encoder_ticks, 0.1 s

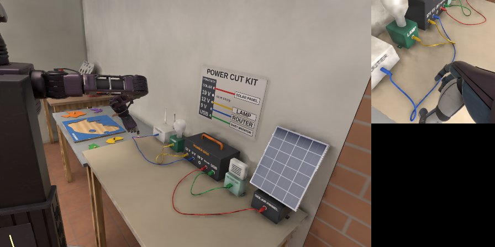R joints 84 84 -116 110 -123 81 26, 344 -477 110, 49 -27 -83, -84 -39 -38, 40, tips 13 3 98, 12 75 98, 5 36 62, -8 34 55, -18 33 50. Torso joints 781. Base. Camera -838 -350 639, 87 -33 -37, -32 -94 8
3007,3000,727,3301,654,2973,2340,40,13,3,98,12,75,98,5,36,62,-8,34,55,-18,33,50,781,0,0,2048

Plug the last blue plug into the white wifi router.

done
